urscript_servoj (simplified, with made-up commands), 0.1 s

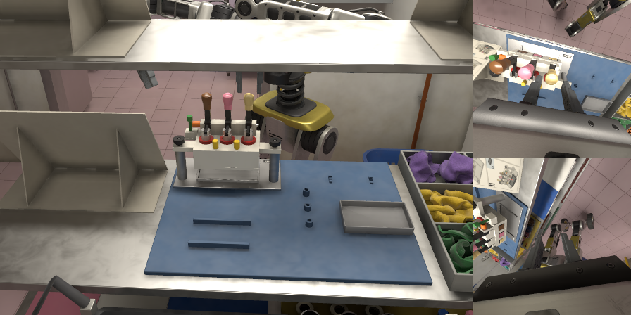R joints 116 76 -109 116 -58 77 44, 364 -242 1055, -2 47 -88, -13 -88 -46, 36. L joints 124 43 -94 117 -60 95 -67, 337 140 1143, 1 -1 -100, -62 78 -1, 39. Torso joints 430. Base. Camera 1169 859 1637, -62 -57 -54, -67 74 -2
right: servoj([2.0322, 1.3267, -1.8964, 2.0258, -1.0197, 1.3455, 0.7737])
right: rq_move(172)
left: servoj([2.1616, 0.7579, -1.6379, 2.0402, -1.0404, 1.6659, -1.1758])
left: rq_move(165)
set_torso([0.430])
set_base([0.000, 0.000, 0.0000])

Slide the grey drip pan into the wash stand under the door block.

right: servoj([2.0326, 1.3258, -1.8962, 2.0264, -1.0198, 1.3455, 0.7753])
left: servoj([2.1841, 0.8148, -1.6374, 2.0618, -1.0231, 1.6982, -1.1330])
set_base([0.000, 0.000, 0.0003])
